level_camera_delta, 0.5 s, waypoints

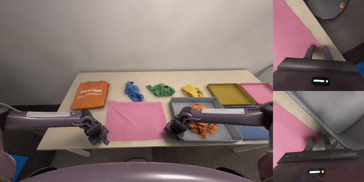R 238 738 201, 0 100 0, 74 0 -67, 33. L -233 738 177, 0 100 0, -67 0 -74, 33. Base. Head 0 50. Camera 758, 0 77 64, 100 0 0

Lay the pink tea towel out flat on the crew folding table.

R499508500500500500500 L500509499500500500500 B500500500
